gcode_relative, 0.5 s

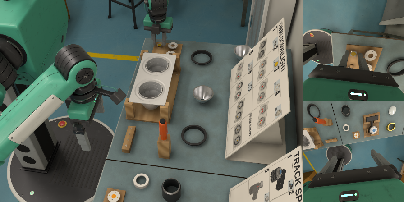R 432 -407 1119, 0 0 -100, 0 -100 0, 110. L 461 284 829, 0 0 -100, 100 -8 0, 30. Base. Camera 738 -957 1868, -18 65 -74, 98 19 -6

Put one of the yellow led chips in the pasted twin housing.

T2 G91 G1 X-0.6 Y0.1 Z-2.9
